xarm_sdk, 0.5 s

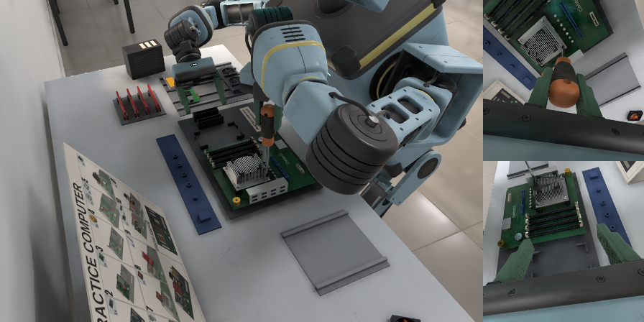R 397 -137 130, 0 82 -57, 100 1 0, 90. L 331 100 212, 0 1 -100, -65 76 1, 31. Base. Camera 659 735 732, -29 -69 -66, -92 40 -2
right.set_servo_cartesian([396.8, -136.9, 130.2, 179.8, -55.1, 90.5])
right.set_gripper_position(696)
left.set_servo_cartesian([330.9, 99.7, 211.9, 179.4, 0.5, -139.4])
left.set_gripper_position(243)
base.move(0.0, 0.0, 0.0)

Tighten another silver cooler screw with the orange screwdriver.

right.set_servo_cartesian([397.2, -136.9, 130.0, 179.8, -55.1, 90.5])
left.set_servo_cartesian([330.9, 99.7, 209.9, 179.4, 0.6, -148.6])
left.set_gripper_position(0)
base.move(-0.2, 0.0, 0.0)
